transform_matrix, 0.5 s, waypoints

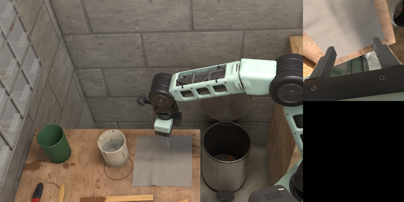R 617 128 998, 0 0 -100, 54 -84 0, 68. Camera 29 560 2069, 53 -35 -77, -65 -76 -10
matrix: 0.840 0.543 -0.002 0.617 0.543 -0.840 -0.003 0.128 -0.003 0.002 -1.000 0.998; gripper: 0.068

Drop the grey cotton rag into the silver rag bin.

matrix: 0.836 0.548 -0.002 0.617 0.548 -0.836 0.000 0.164 -0.002 -0.001 -1.000 0.925
